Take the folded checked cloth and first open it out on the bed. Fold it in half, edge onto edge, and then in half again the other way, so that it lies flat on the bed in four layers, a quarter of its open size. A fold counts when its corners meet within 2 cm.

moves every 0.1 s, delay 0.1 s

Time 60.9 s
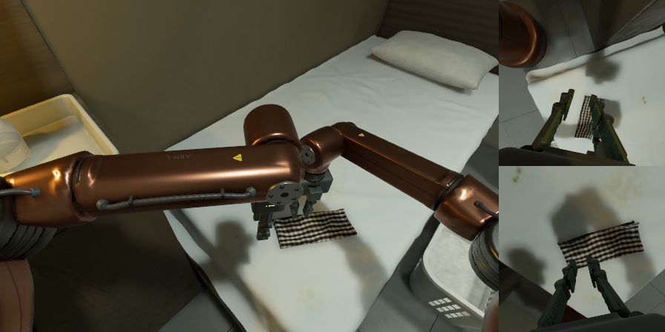C549 R544664346500600499599500513023e598585278 L507628316498600500487500599038e425564284

R568520515500500500491
R567521515
R565524515
R556530515501500499500
R544535515
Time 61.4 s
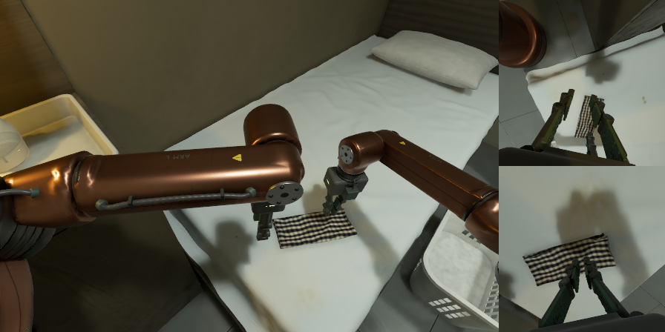C549 R571673352499600499599501513012e607591275 L507627316498600500487500599038e425563284

R529534514
R517529512
R508521512
R502515512
R500511512
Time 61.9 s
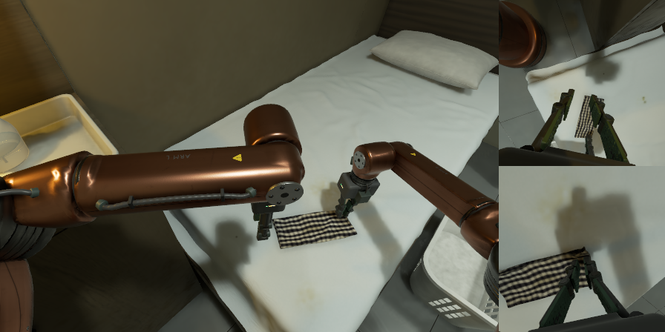C549 R580685357500600500599500514012e606599277 L507627316498600500487500599038e425563284

R498508512
hold
R499502505
hold
R500499501
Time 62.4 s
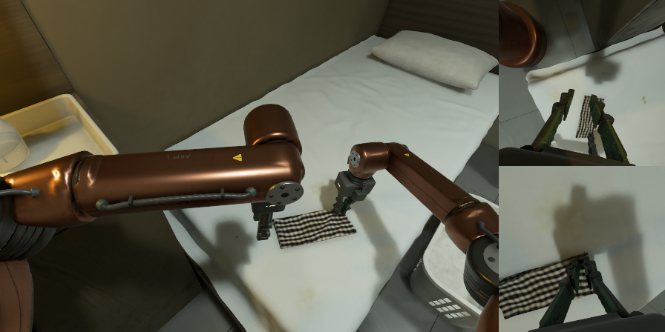C549 R580687361500600500599500514012e602602279 L507627316498600500487500599038e425563284

R499491500
R497481499500500500503
R487469495
R474461490500500500506
R458462485e497470498
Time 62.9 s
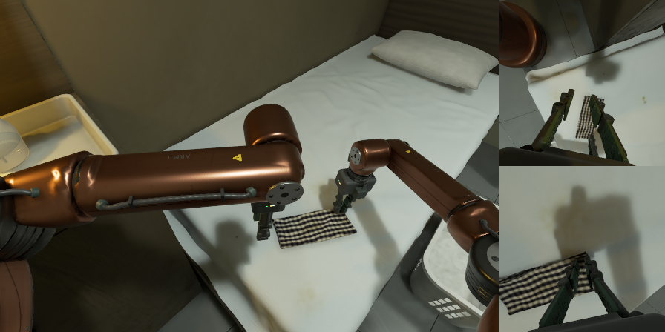C549 R578681361500600500599500514016e603597278 L507627316498600500487500599038e425563284

R446467480500500500507
R439473477
R436476475499500500507
R435476474
R434476474499500500507
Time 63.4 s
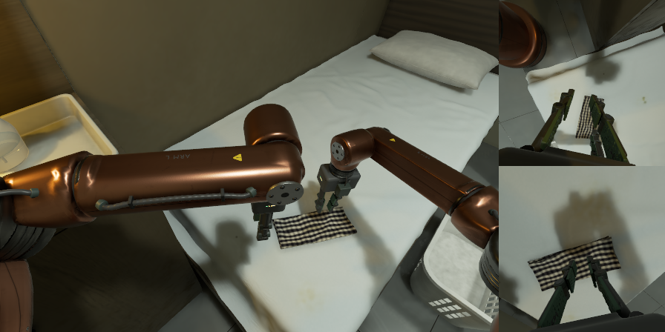C549 R557669353500600500599500514030e599587279 L507627316498600500487500599038e425563284

R435477475
R438478476499500501504
R448482480
R460486484
R476491490e487492503
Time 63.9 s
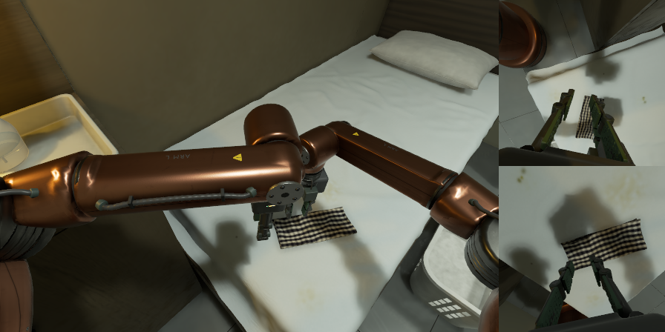C549 R533661344500600500599500514038e591582281 L507627316498600500487500599038e425563284

R487495495
hold
R499499500500500500500
hold
hold
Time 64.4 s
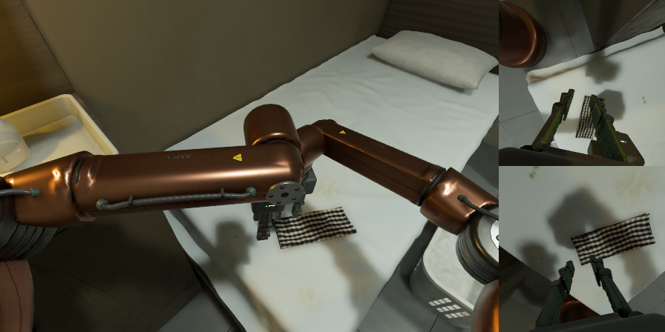C549 R529660343500600499599500514038e589581281 L507628316498600500487500599038e425564284

hold
R498506499500499499500
R496514499501498497500
R493528498501497494500
R490539497502497491500
R488547497502496489500
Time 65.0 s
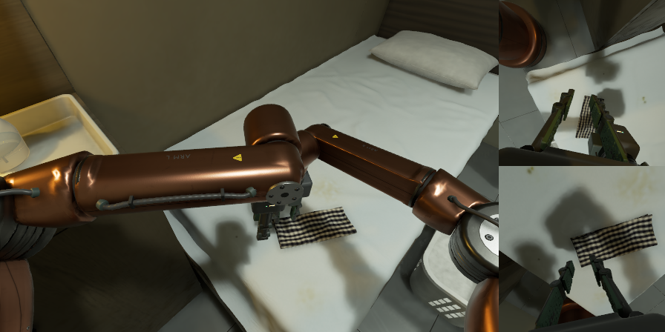C549 R527667342505600500599495516038e585583283 L507628316498600500487500599038e425564284

R488549497502496489500
R491546497502497492500
R494540498
R498532499501499498500
R499525499
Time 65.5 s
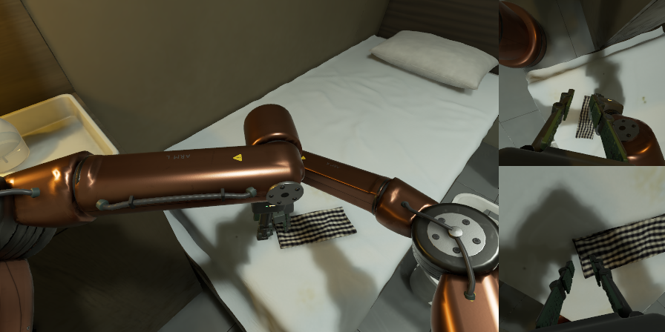C549 R523684341515599502597485519038e576591287 L507627316498600500487500599038e425564284

R500515500
R500508499500500500494
R501502500
R503500500500500500489
R504500501
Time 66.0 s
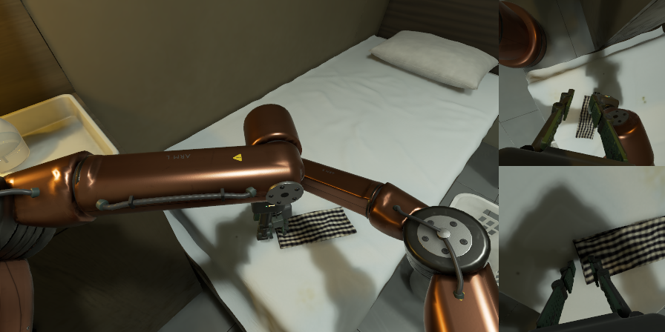C549 R524688342515599502597484520026e576593287 L507628316498600500487500599038e425564284

R504499501500500500494
R504499501
R505500501500500500491
R505500500
R505500500500500500491
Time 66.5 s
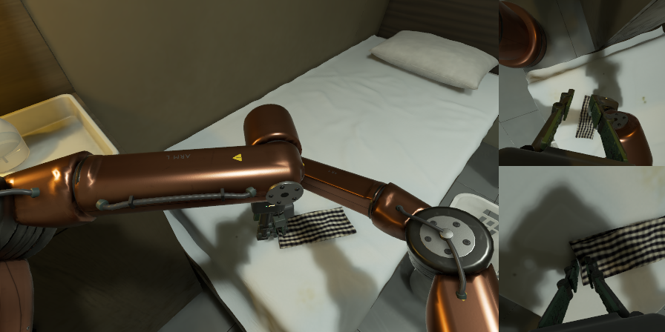C549 R526688342515599502597484520014e577593287 L507628316498600500487500599038e425564284

R505500500
R505500501500500500495
R505500501
R504500501
R503500501
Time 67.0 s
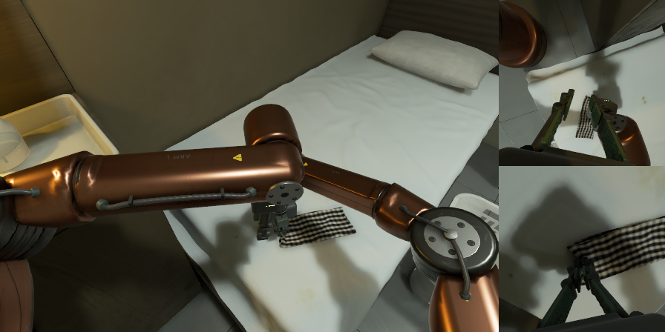C549 R527688342515599502597485520005e579593287 L507628316498600500487500599038e425564284

R502500500
R501500500500500500490
hold
hold
hold
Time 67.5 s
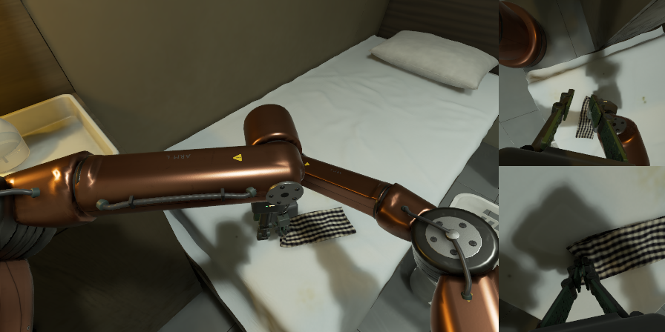C549 R528688342515599502597485520004e579593287 L507628316498600500487500599038e425564284

R503492500500500501500
R506484501500500503500
R509477501500500505500
R509475501500500505500
R507482501499500504500
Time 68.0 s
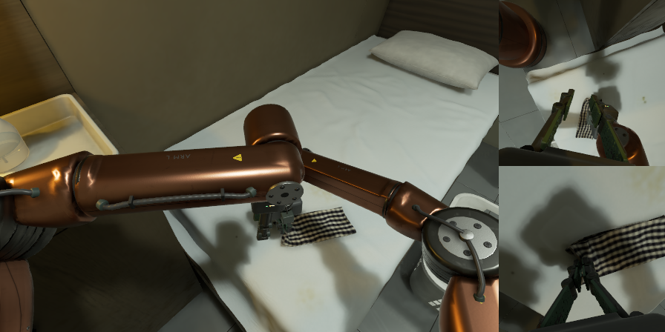C549 R530683343511599502597489520004e583590285 L507627316498600500487500599038e425564284

hold
R501495500
hold
hold
hold
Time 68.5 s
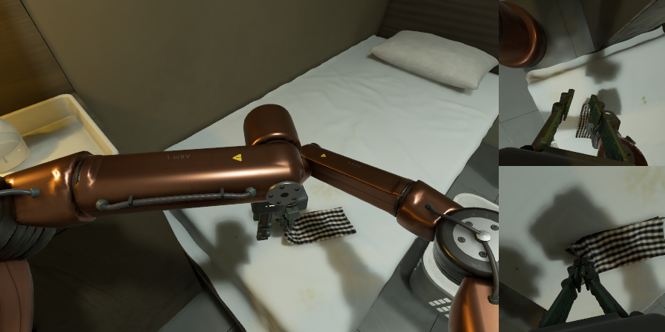C549 R531680343509600501598491520004e585590285 L507628316498600500487500599038e425564284

hold
R500500500
hold
hold
R501501500
Re499497500
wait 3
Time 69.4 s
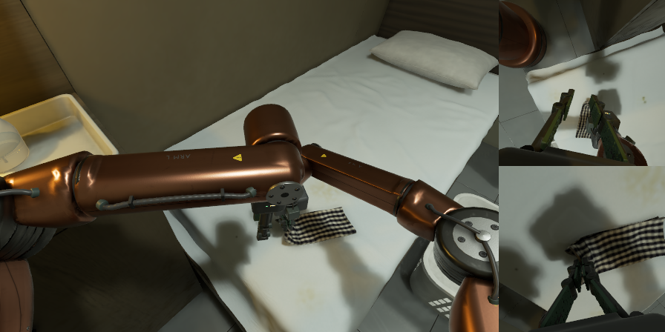C549 R531680343509600501598491520004e585589284 L507627316498600500487500599038e425563284

hold
R502497500500500503500
R504494500499500507500
R509490501497500513500
R513488502496500518500
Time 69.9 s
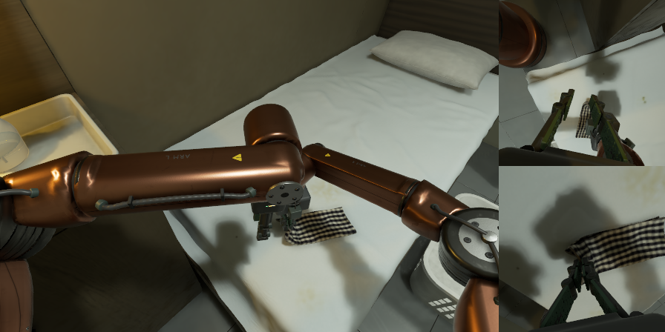C549 R532679343504600500598496520004e589589283 L507627316498600500487500599038e425563284

R519486503495500522500
R523485504495500524500
R529486506496500525500
R534487507496500526500
R539489508496500526500
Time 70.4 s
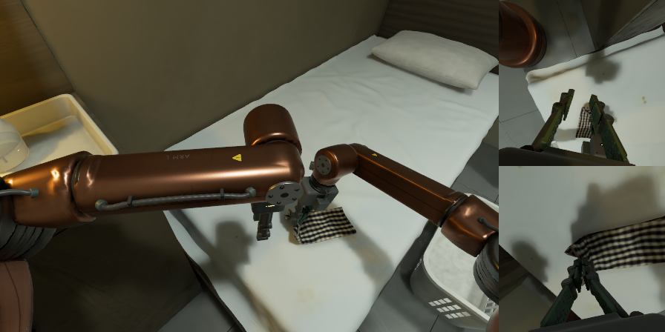C549 R541674345473596494594528519004e606596276 L507627316498600500487500599038e425563284

R543490508495500525500
R548494509495500524500
R553498510496500522500
R557505511497500518500
R558511512498500512500
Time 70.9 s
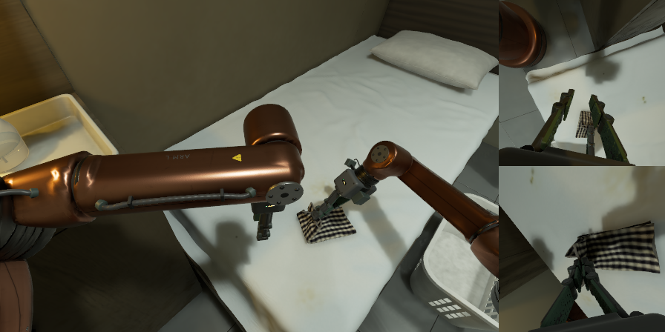C549 R560672348444582489581557517003e615608271 L507627316498600500487500599038e425563284

R556516511499500507500
R551520510
R543524508
R536526506
R528526505
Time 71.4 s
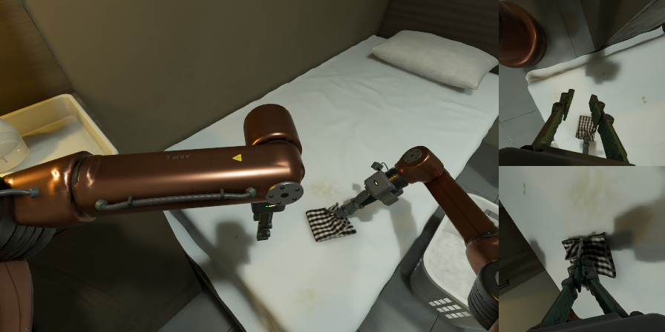C549 R580680352439578488577562516003e610618274 L507627316498600500487500599038e425563284

R522523504
R514515502
R507508501
hold
hold
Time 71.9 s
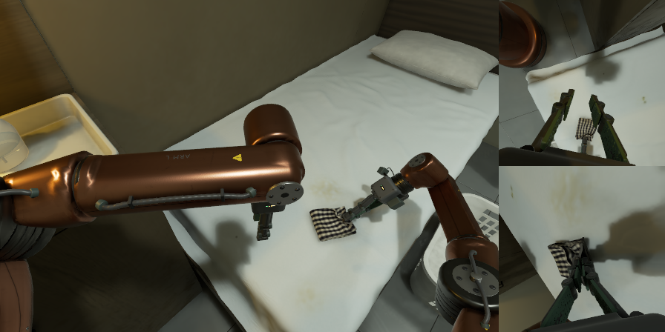C549 R586686353439579488577562516003e602625278 L507627316498600500487500599038e425563284

hold
hold
R500499500
hold
hold
hold
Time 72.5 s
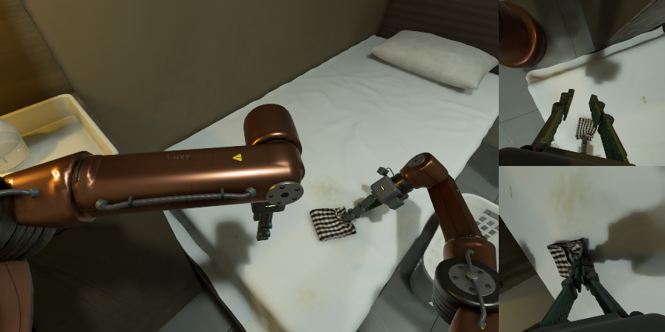C549 R586686353440579488577562516003e601625278 L507627316498600500487500599038e425563284

hold
hold
R500499500500500500510
R500499500500500500505
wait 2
R501498499500500500508
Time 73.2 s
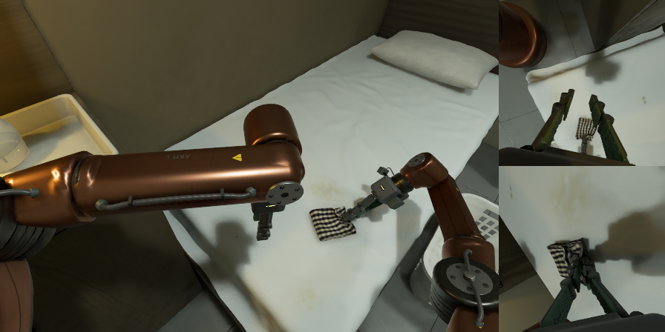C549 R586686353440579488577562516007e600625278 L507627316498600500487500599038e425563284

R503495500
R506492500500500500510
R507489501500500499500e496498502
R507486502e501494500
R508485502e507489498
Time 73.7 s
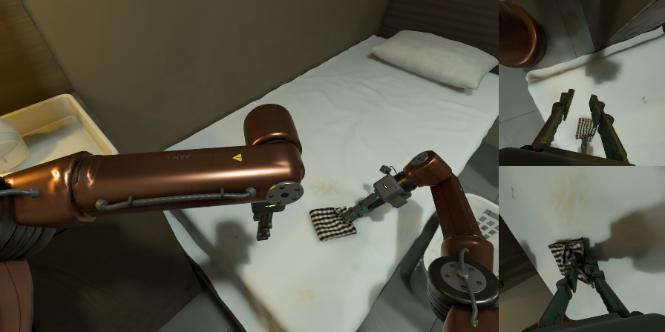C549 R588683354440579488577561516019e599625279 L507627316498600500487500599038e425563284

R510485501500501498504e514478496
R508484501501501494500e525456493
R506481501502501490503e529443489
R501478501504500486500e528437487
R496476501505499482503
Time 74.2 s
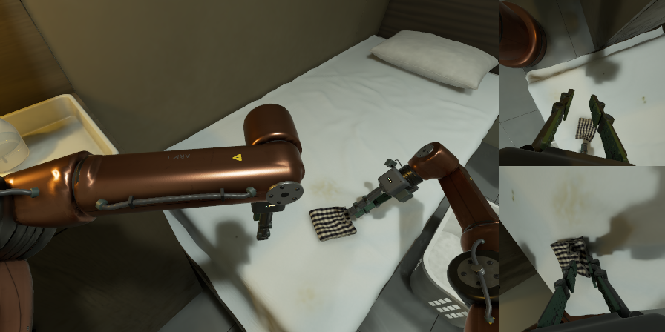C549 R590677354447584489583554516026e607610276 L507627316498600500487500599038e425564284

R495475500505500480500
R494475500505500479500
R496479500504500482500
R497484500503500486500
R498490500502500491500
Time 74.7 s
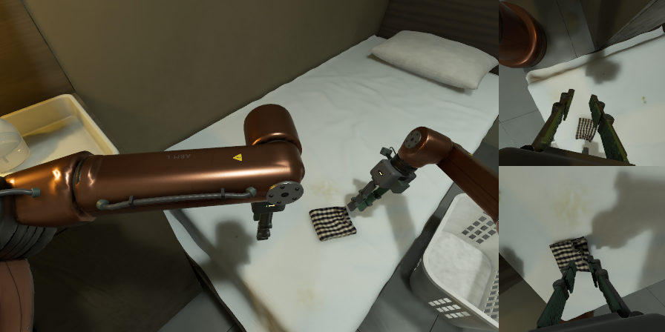C549 R588669355470595494593531519029e611590273 L507628316498600500487500599038e425564284

R499494499
hold
R500498500500500499500
hold
hold
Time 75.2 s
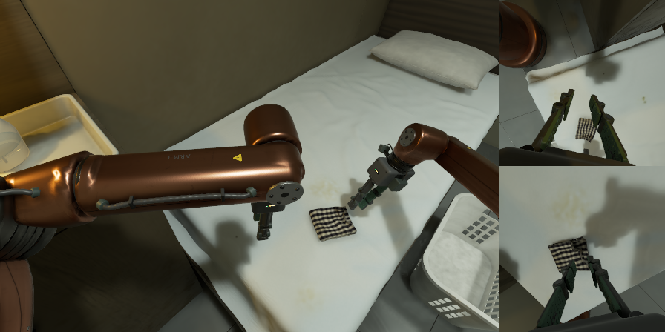C549 R588667355474597495595526519029e610587272 L507628316498600500487500599038e425564284

hold
R498500499501495499500
R496500498503490499500
R494500498505481498500
R493500497507474497497
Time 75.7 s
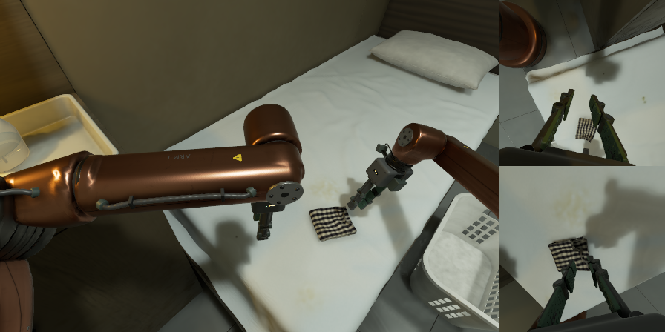C549 R587668355476597495593525528029e610587272 L507628316498600500487500599038e425564284

R491500497508469496500
R491501496509466495495
R490500496509464495500
R490500496508464495500
R490500497507463495500e496492500
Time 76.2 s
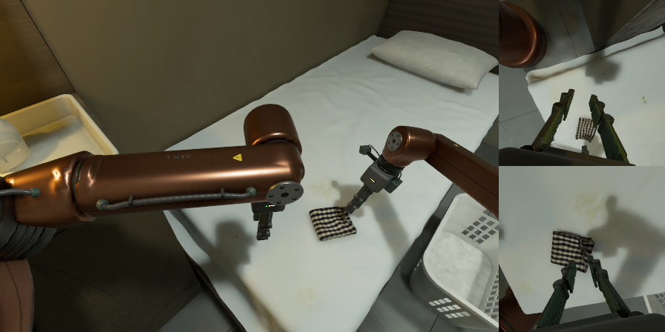C549 R584668353484599497572514568024e610584271 L507627316498600500487500599038e425564284

R490501497506463495496e494492502
R490501496505463495500
R491501496505464494500
R491501496504464494500
R491501497504464494496
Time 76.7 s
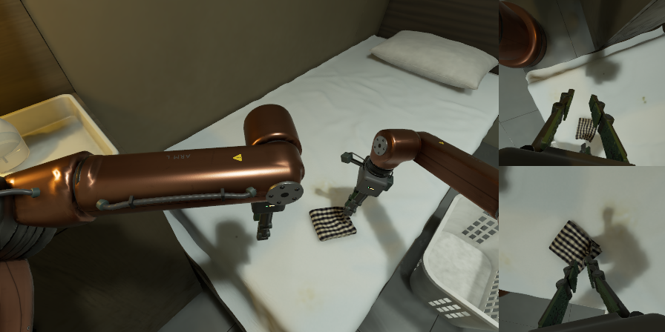C549 R580669352493600498531504595020e608581272 L507628316498600500487500599038e425564284

R490502497503464495500
R491505497502466495500
R492516498501474496500
R494527500501483497500
R498530504
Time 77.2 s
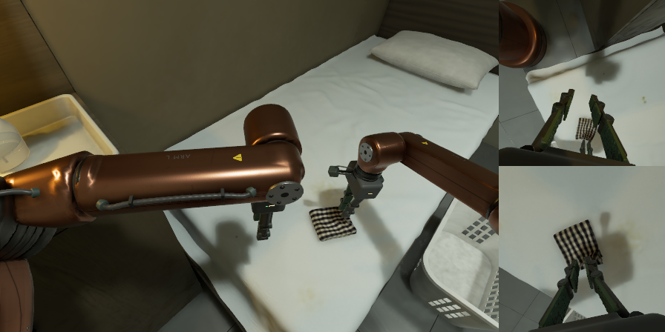C549 R577673351499600500490500599016e607583273 L507627316498600500487500599038e425564284

R504526507
R508517511
R511513512500499500500
R511510512
R511510511
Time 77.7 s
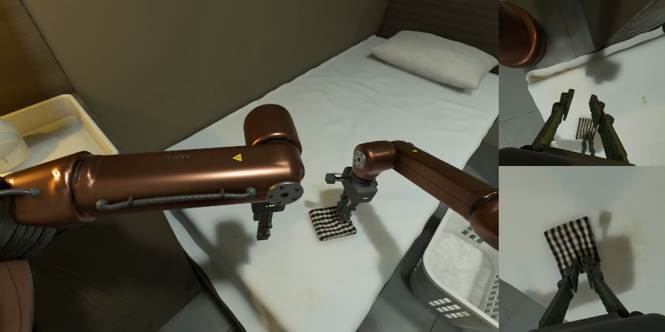C549 R579681355500600499486500599016e605589276 L507627316498600500487500599038e425564284

R510509510
R508510508
R507511507
R506510506
R504507503
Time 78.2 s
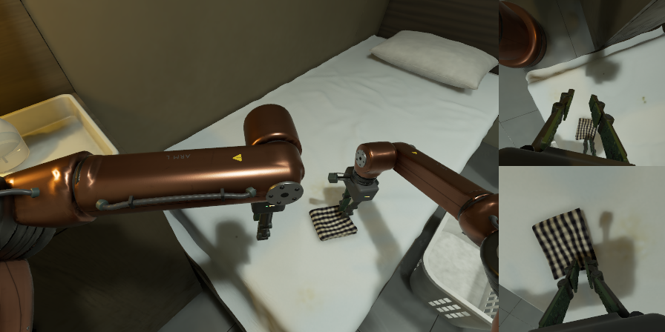C549 R583685359500600499486501599016e603594278 L507627316498600500487500599038e425564284

R502504502
hold
R500500500
R500492500e499491499
R501481500500500500504
R502467499
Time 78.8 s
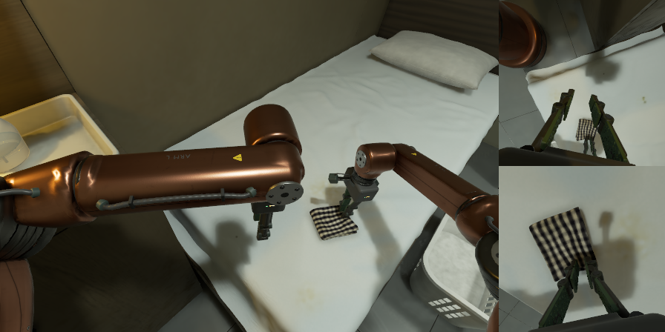C549 R583685359500600500486500599016e603592278 L507627316498600500487500599038e425564284

R504455496500500500515
R508444493
R512440489500500500515
R512446489
R510456491
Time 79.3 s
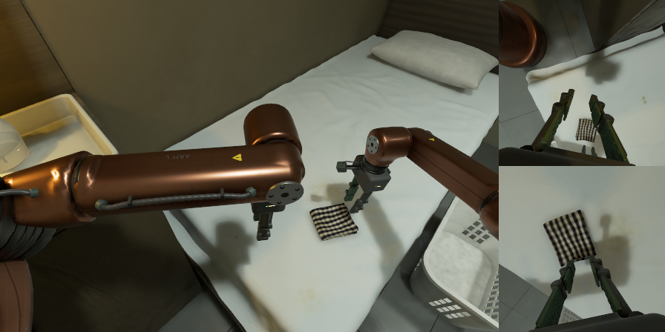C549 R586666357500600500486500599038e607581273 L507627316498600500487500599038e425563284

R506472494
hold
hold
hold
hold
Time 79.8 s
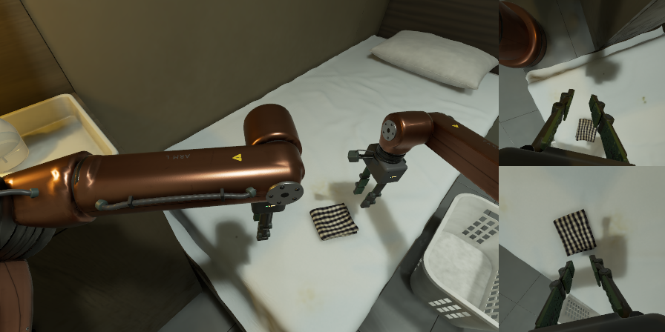C549 R588657355500600500486500599038e608578271 L507627316498600500487500599038e425563284

hold
hold
R499500501500505500500
R498500502500511500500
R495500504500519500500
R494500506500526500500e489498507
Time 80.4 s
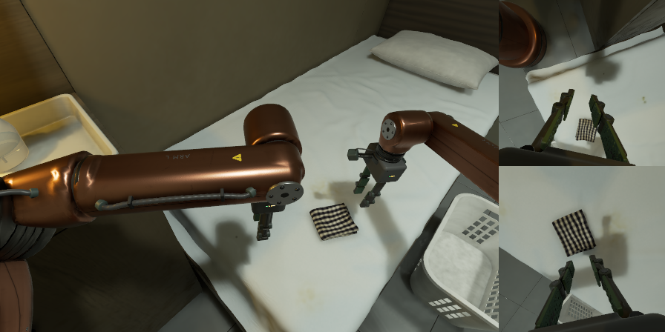C549 R587657356500600500495500600038e607579272 L507627316498600500487500599038e425563284

R492501508500532499500
R491500510501535499500
R491501510501537499500
R491501510501538500500
R491501510500538500500
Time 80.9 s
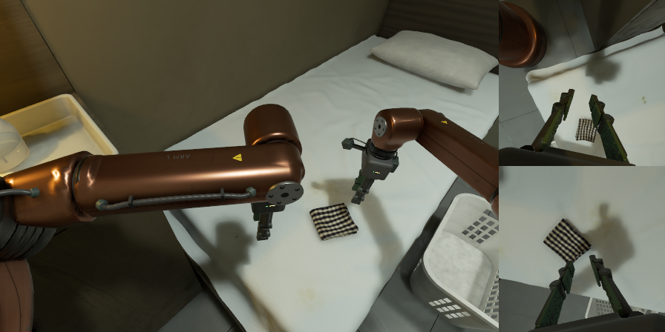C549 R584658359500600500541500591038e602579275 L507627316498600500487500599038e425563284

R491501510500538500500
R490501511500538500500
R491501510501538500500
R491501510501537500500
R491501510501537500500
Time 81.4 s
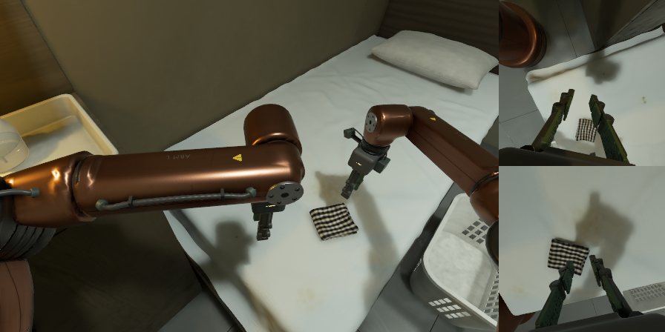C549 R581658364500600500581500559038e596581278 L507627316498600500487500599038e425563284

R491501510500537500500
R491500509500535500500
R493500508500529500500
R495499506501522500500
R497500503501514500500
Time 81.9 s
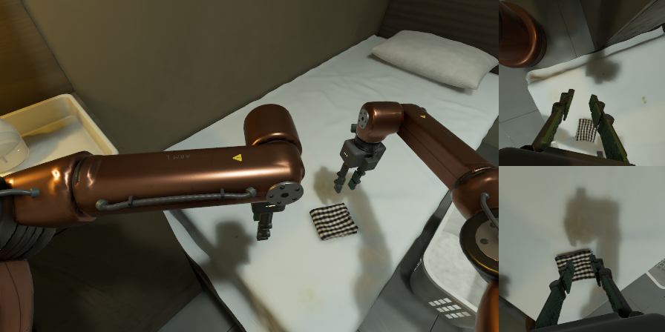C549 R578659367500600500598500519038e591584281 L507627316498600500487500599038e425563284

hold
hold
R500499500
hold
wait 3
R495507496500500500494
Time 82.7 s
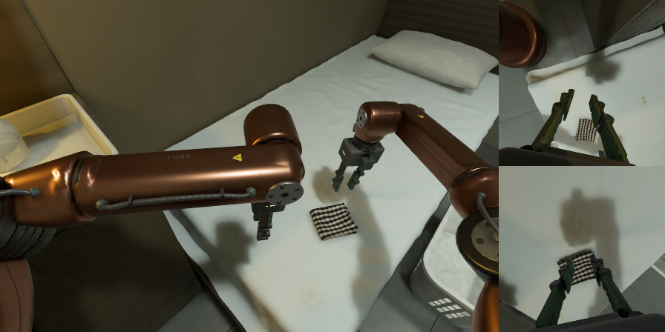C549 R577659368500600501599500513038e591584281 L507627316498600500487500599038e425563284

R489517492499500500481
R480532486
R474544481499499500478
R473548481
R476546483
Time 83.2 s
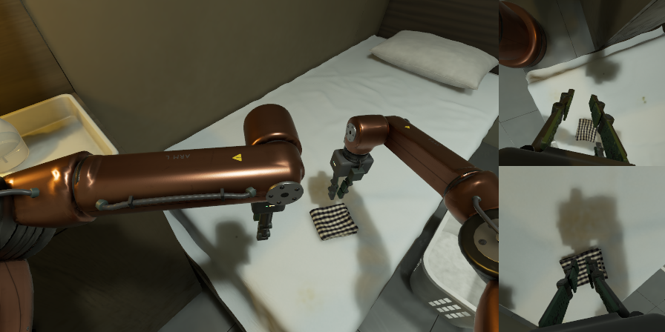C549 R570671363501600500599500513012e593585281 L507627316498600500487500599038e425564284

R483539488
R489532492
R493523495
R494516496
R493508497
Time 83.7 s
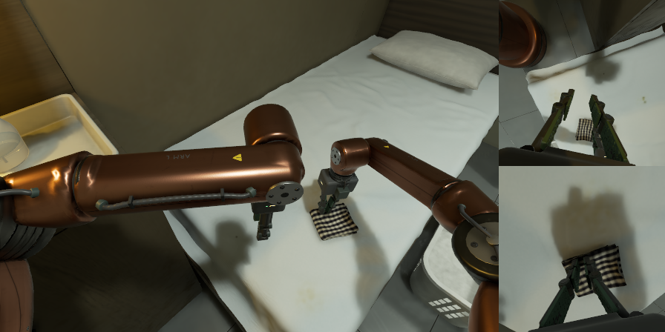C549 R565684359500600500599500514012e593589282 L507627316498600500487500599038e425563284

R493503497
R494501497
R496499498
R498492499
R500483500500500500503
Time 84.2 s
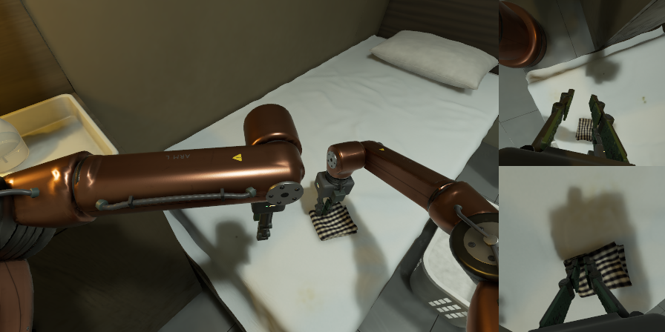C549 R563684359500600500599500514012e592589282 L507627316498600500487500599038e425564284

R502470501
R504460503500500500515
R509453506
R514450510500500500523
R518448514
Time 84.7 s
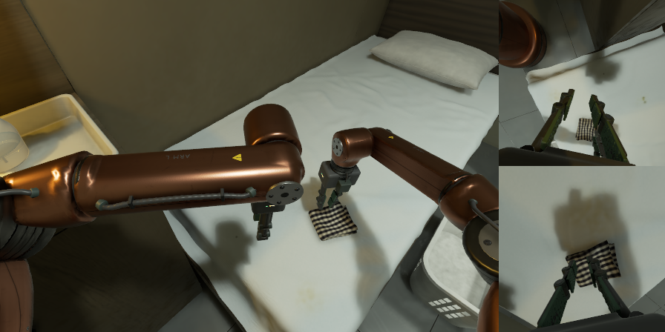C549 R566670360500600500599500514034e593583280 L507627316498600500487500599038e425564284

R521448516500500500520
R521448516
R520451514500500500515
R517459512
R512469509
